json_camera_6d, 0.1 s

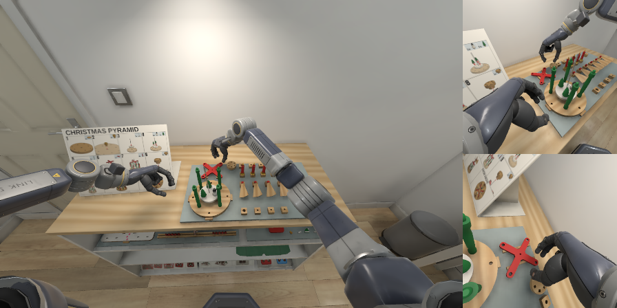R -54 18 732, -4 77 63, -70 -47 53, 34, tips 15 22 124, 24 71 125, 6 71 126, -10 40 66, -21 39 60. L -237 125 566, 55 71 44, -27 65 -71, 31, tips 15 -24 124, 24 -70 125, 6 -70 125, -10 -40 66, -21 -39 60. Base. Camera 614, 0 -74 -67
{"right": {"position": [-0.054, 0.018, 0.732], "rotation": [-0.708, 0.421, -0.567, -0.705, -0.472, 0.530], "gripper": 0.034, "thumb": [0.015, 0.022, 0.124], "index": [0.024, 0.071, 0.125], "middle": [0.006, 0.071, 0.126], "ring": [-0.010, 0.040, 0.066], "little": [-0.021, 0.039, 0.060]}, "left": {"position": [-0.237, 0.125, 0.566], "rotation": [0.788, -0.274, -0.552, -0.273, 0.647, -0.711], "gripper": 0.031, "thumb": [0.015, -0.024, 0.124], "index": [0.024, -0.070, 0.125], "middle": [0.006, -0.070, 0.125], "ring": [-0.010, -0.040, 0.066], "little": [-0.021, -0.039, 0.060]}, "base": [0.000, 0.000, 0.000]}

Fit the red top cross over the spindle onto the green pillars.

{"right": {"position": [-0.070, 0.027, 0.757], "rotation": [-0.684, 0.485, -0.545, -0.729, -0.463, 0.504], "gripper": 0.033, "thumb": [0.016, 0.022, 0.124], "index": [0.024, 0.071, 0.125], "middle": [0.006, 0.071, 0.126], "ring": [-0.010, 0.040, 0.066], "little": [-0.022, 0.039, 0.059]}, "left": {"position": [-0.237, 0.125, 0.566], "rotation": [0.788, -0.273, -0.552, -0.273, 0.647, -0.711], "gripper": 0.031, "thumb": [0.015, -0.024, 0.124], "index": [0.024, -0.070, 0.125], "middle": [0.006, -0.070, 0.125], "ring": [-0.010, -0.041, 0.066], "little": [-0.021, -0.039, 0.060]}, "base": [0.000, 0.000, 0.000]}
